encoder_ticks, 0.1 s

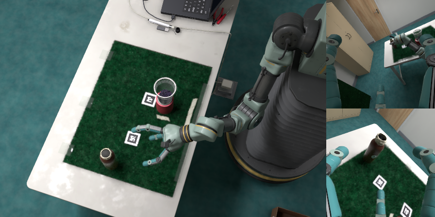R joints 26 1 32 113 113 90 -99, 477 -573 198, 35 -82 -45, -92 -39 0, 125, tips 0 -71 147, 61 36 147, -61 35 147. L joints 68 36 -21 119 -97 78 -114, 429 56 555, 16 -97 -16, -99 -16 -1, 142, tips 0 82 147, 71 -41 147, -71 -41 147. Torso joints 330. Camera 811 -388 1498, -35 -12 -93, -31 95 -1
2348,2060,2413,3334,3335,3067,924,125,0,-71,147,61,36,147,-61,35,147,2819,2461,1812,3407,947,2933,750,142,0,82,147,71,-41,147,-71,-41,147,330

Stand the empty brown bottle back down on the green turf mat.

2352,2059,2412,3335,3329,3071,920,125,0,-71,147,61,35,147,-61,36,147,2819,2461,1812,3408,947,2933,750,142,0,82,147,71,-41,147,-71,-41,147,330
